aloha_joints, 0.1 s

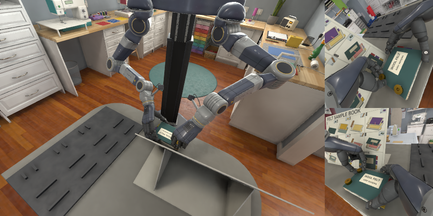R joints 85 30 -129 109 -7 -37 92, 435 -27 27, 22 66 -72, 97 -25 7, 96, tips 21 -9 124, 21 112 120, 1 102 124, -14 114 117, -28 111 98. L joints 40 74 -105 89 74 -38 0, 505 61 43, 0 -1 -100, -59 81 -1, 16, tips 22 -30 125, 25 -63 126, 6 -58 125, -10 -40 60, -23 -41 54. Torso joints 523. Base. Camera 883 -4 597, -73 -5 -69, -14 99 7
[0.691, 1.287, -1.828, 1.555, 1.284, -0.667, -0.001, 0.16, 0.022, -0.030, 0.125, 0.025, -0.063, 0.126, 0.006, -0.058, 0.125, -0.010, -0.040, 0.060, -0.023, -0.041, 0.054, 1.482, 0.532, -2.249, 1.900, -0.129, -0.637, 1.603, 1.00, 0.021, -0.009, 0.124, 0.021, 0.112, 0.120, 0.001, 0.102, 0.124, -0.014, 0.114, 0.117, -0.028, 0.111, 0.098, 0.523, 0.000, 0.000, 0.000]

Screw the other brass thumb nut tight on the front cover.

[0.686, 1.286, -1.828, 1.554, 1.282, -0.668, 0.003, 0.01, 0.016, -0.035, 0.123, 0.024, -0.063, 0.125, 0.006, -0.064, 0.124, -0.010, -0.040, 0.064, -0.021, -0.040, 0.057, 1.484, 0.530, -2.250, 1.898, -0.135, -0.634, 1.603, 0.90, 0.018, 0.000, 0.126, 0.021, 0.113, 0.120, 0.002, 0.092, 0.125, -0.012, 0.114, 0.118, -0.028, 0.111, 0.098, 0.523, 0.000, 0.000, 0.000]
